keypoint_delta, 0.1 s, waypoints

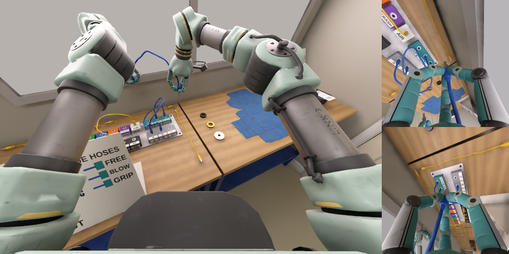R -56 299 527, -19 97 15, -42 6 -90, 7, tips 0 -13 144, 10 4 144, -10 5 144. L -287 299 612, 12 93 36, -50 -25 83, 7, tips 0 14 143, 9 -4 142, -10 -5 143. Base. Head 0 46. Camera 576, 0 72 69, 100 0 0

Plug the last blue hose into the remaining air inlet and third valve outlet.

R499500500508499516493502484t499527480i474480475m528479474 L499500500495498509505504491t500473480i478520478m521520480 B500500500 E502501
